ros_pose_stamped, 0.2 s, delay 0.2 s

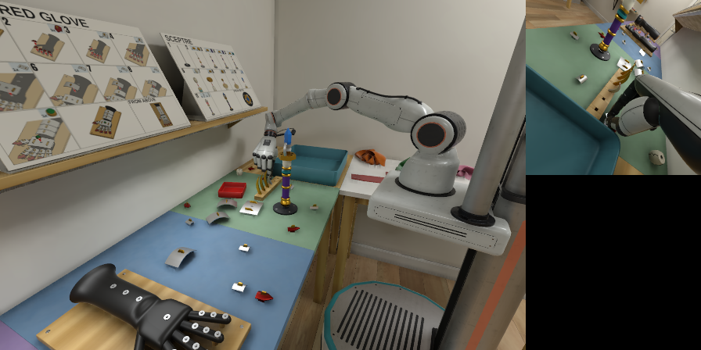R 712 -47 809, 0 0 -100, -32 95 0, 0, tips 21 59 176, 24 73 178, 9 64 89, -14 61 79, -31 59 72. Base. Camera 46 914 1281, 55 -75 -37, -81 -59 0
pose: {position: {x: 0.7125, y: -0.0470, z: 0.8089}, orientation: {x: 0.160, y: -0.987, z: -0.001, w: 0.001}}
gripper: {position: 0.0000}
thumb: {thumb_x: 0.0207, thumb_y: 0.0588, thumb_z: 0.1758}
index: {index_x: 0.0236, index_y: 0.0729, index_z: 0.1778}
middle: {middle_x: 0.0091, middle_y: 0.0638, middle_z: 0.0891}
ring: {ring_x: -0.0142, ring_y: 0.0612, ring_z: 0.0793}
little: {little_x: -0.0313, little_y: 0.0594, little_z: 0.0722}
base: {forward: 0.0000, left: 0.0000, turn_left: 0.000}

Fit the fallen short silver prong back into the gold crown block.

pose: {position: {x: 0.7110, y: -0.0398, z: 0.8070}, orientation: {x: 0.044, y: -0.999, z: 0.001, w: 0.000}}
thumb: {thumb_x: 0.0245, thumb_y: 0.0862, thumb_z: 0.1644}
index: {index_x: 0.0285, index_y: 0.0452, index_z: 0.1651}
middle: {middle_x: 0.0091, middle_y: 0.0632, middle_z: 0.0891}
ring: {ring_x: -0.0144, ring_y: 0.0616, ring_z: 0.0790}
little: {little_x: -0.0304, little_y: 0.0587, little_z: 0.0725}
base: {forward: 0.0001, left: 0.0000, turn_left: 0.000}
